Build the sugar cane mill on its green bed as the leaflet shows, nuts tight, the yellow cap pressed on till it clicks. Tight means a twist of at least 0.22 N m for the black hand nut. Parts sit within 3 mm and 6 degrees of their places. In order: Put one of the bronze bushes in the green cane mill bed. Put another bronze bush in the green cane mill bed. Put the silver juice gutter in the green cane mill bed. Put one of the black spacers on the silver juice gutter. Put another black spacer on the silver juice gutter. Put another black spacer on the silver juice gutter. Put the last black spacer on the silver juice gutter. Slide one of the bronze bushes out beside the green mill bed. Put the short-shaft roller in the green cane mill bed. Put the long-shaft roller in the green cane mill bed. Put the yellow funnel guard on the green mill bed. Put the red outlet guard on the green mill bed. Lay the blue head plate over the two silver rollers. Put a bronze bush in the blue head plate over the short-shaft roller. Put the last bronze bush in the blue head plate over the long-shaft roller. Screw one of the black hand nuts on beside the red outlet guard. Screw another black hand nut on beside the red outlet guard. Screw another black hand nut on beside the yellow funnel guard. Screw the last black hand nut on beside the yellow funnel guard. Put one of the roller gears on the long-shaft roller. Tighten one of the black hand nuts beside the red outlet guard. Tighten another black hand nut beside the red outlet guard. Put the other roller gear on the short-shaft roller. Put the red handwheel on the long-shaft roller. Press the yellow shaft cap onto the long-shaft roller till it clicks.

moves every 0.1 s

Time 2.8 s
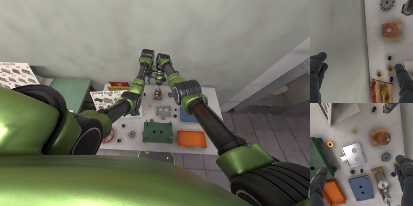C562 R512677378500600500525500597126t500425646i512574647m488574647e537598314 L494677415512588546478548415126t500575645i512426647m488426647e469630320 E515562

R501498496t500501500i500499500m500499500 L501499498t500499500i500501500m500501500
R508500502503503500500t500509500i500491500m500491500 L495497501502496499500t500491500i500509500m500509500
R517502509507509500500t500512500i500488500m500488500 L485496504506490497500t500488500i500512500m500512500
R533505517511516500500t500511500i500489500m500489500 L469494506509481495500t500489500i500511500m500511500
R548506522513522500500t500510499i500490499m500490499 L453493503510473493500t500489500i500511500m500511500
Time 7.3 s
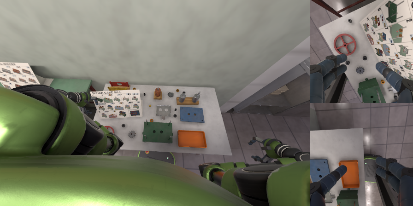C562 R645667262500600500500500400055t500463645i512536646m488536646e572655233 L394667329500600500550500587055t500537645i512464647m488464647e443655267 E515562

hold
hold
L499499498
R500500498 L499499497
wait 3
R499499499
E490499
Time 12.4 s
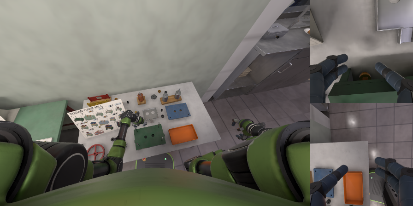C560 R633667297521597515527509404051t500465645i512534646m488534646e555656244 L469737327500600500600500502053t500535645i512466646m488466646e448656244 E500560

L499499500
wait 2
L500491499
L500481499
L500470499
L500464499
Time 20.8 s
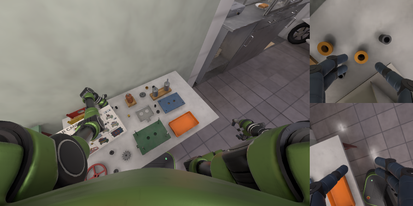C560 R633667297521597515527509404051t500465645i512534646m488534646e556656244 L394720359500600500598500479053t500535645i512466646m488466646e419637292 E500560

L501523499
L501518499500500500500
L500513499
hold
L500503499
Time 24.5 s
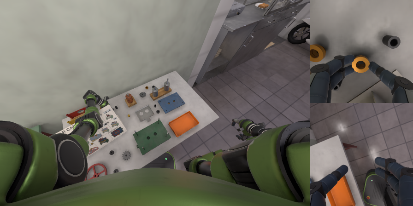C560 R633667297521597515527509404051t500465645i512534646m488534646e556656244 L394726359500600500598500479026t500522645i512479647m488480646e417634296 E500560

L500470499
L500470499
L500478498t500491497i500508498m500507498
Lt500489496i500509497m500508497
Lt500488496i500510497m500509497
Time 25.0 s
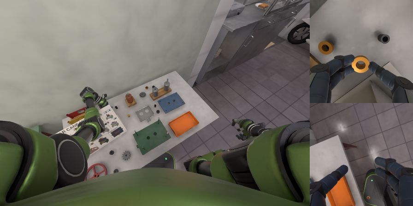C560 R633667297521597515527509404051t500465645i512534646m488534646e556656244 L394717359500600500598500479025t500522645i512479647m488480646e420638292 E500560

Lt500489496
hold
hold
R494500511501500501500 L513494505501499501500
R487501525503501502500 L526488511502498501500
R479502543504502503500 L543481517504497501500
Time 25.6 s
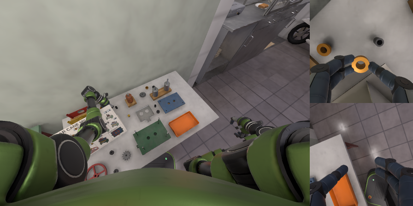C560 R631667302520597516526511404051t500465645i512534646m488534646e556656244 L398715362499600501598501481025t500521645i512479647m488480646e422639291 E500560

R474503554506502503500 L555476519505497501500
R470503561507502504500 L563474516506497501500
R468504563507502504500 L567473512506497501500
R468503564508502504500 L568473505505496500500
R468503565508502504500 L568472499503496499500
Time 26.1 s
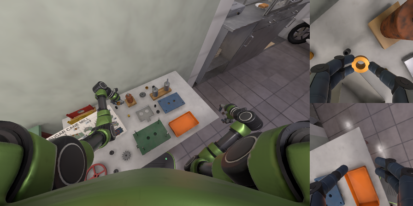C560 R618669327516596523523520405052t500465645i512534646m488534646e556656243 L423705367497600508599504486025t500521645i512479647m488480646e434646284 E500560

R468503565508502504500 L567472491501496498500
R467503565508502504500 L566473485500496498500
R467502565508503503500 L565473479499496498500
R467502564508503503500 L563473473498496498500
R467502564508502503500 L559473467497497498500
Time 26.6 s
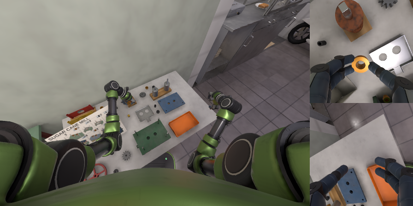C560 R606670351512594531518528406052t500465645i512534646m488534646e561656249 L448695362498600508600503491025t500521645i512479647m488480646e443651274 E500560

R467503564508501504500 L556473461497497499500
R468503565508500504500 L551474456496497499500
R468502565508499504500 L548474451496496500500
R468502565508499503500 L542474446496496500500
R467502564509499503500 L538474442497496500500
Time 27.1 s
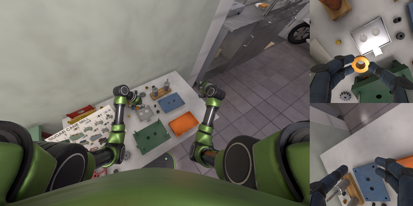C560 R592672380507591541516539409052t500465645i512534646m488534646e564654261 L470683342498600503600502496025t500521645i512479647m488480646e449654261 E500560

R467502564509502503500 L531475439498497500500
R468502562508504503500 L526476438499497500500
R473501554507506502500 L518480445499497500500
R478501542505505502500 L513484456
R486500525504503501500 L507490473
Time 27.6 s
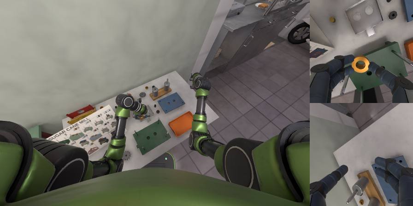C560 R581673402507587548510547413052t500465645i512534646m488534646e564651276 L480675321497600502600503500025t500521645i512479647m488480646e448656244 E500560

R493499512
hold
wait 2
R500500499
hold
hold
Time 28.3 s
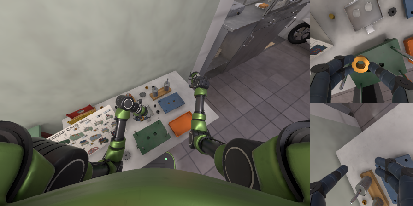C560 R580673404507587550509549413052t500465645i512534646m488534646e564650277 L480674319498600501600502500025t500521645i512479647m488480646e447656242 E500560

B500497505
B500490513
B499483523
Lt500490497i500511496m500510497 B499476532
B500469541
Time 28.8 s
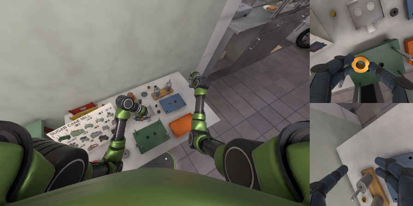C560 R580673404507587550509549413052t500465645i512534646m488534646e565650277 L481674319498600501600502500025t500521645i512479647m488480646e448656242 E500560

B500462550
B500457558
B500453565
B501448571
B502444576
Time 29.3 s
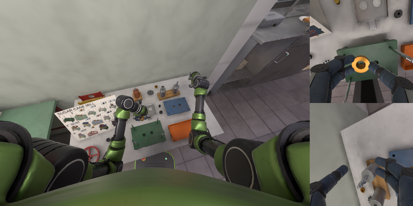C560 R580673404507587550509549413052t500465645i512534646m488534646e565650279 L480674319498600501600502500025t500522645i512479646m488481646e450656241 E500560

B502441580
B502440583
B502438585
B502437585
B502438584
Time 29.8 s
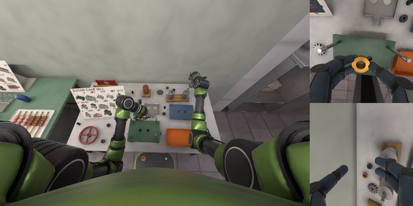C560 R580673405507587550509549413052t500465645i512534646m488534646e564650278 L480674319498600501600502500025t500522645i512479646m488481646e448656243 E500560

B502439583
B502441580
B501444576
B501448571
B500453565
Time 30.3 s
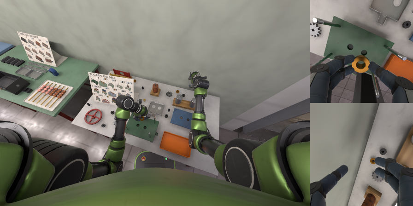C560 R579673405507587550509549413052t500465645i512534646m488534646e563650278 L480674319497600501600503500025t500522645i512479646m488481646e447656243 E500560

B500458558
B500463550
B500469542
B500476533
B500483524
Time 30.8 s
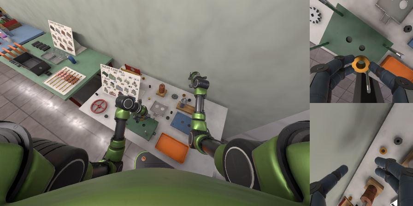C560 R579673404507587550509549413052t500465645i512534646m488534646e563650278 L480674319497600501600503500025t500522645i512479646m488481646e446656242 E500560

B500490514
hold
hold
hold
hold
